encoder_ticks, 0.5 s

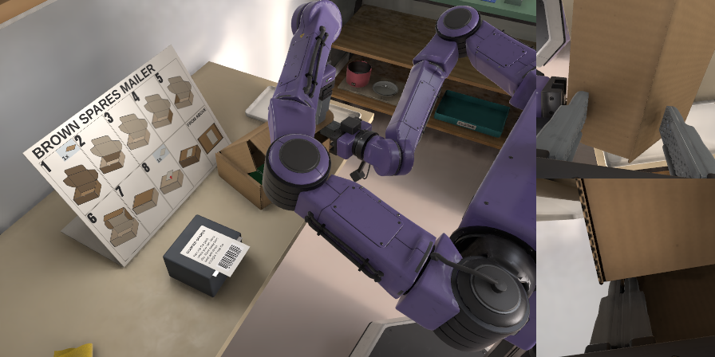R joints 97 32 57 129 -136 -127 163, 520 -113 109, 98 -15 -12, 15 99 -1, 2. L joints 101 4 96 69 -44 -120 9, 524 -60 184, 7 -2 -100, 99 -15 7, 70. Torso joints 656. Base. Camera 112 608 794, 42 -54 -73, -80 -60 -2
3150,2417,2701,3513,504,603,3900,2,3199,2089,3137,2838,1548,681,2149,70,656,0,0,2048

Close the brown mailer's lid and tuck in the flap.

3152,2418,2703,3514,506,605,3899,0,3175,2123,3141,2918,1434,749,2150,70,656,0,0,2048
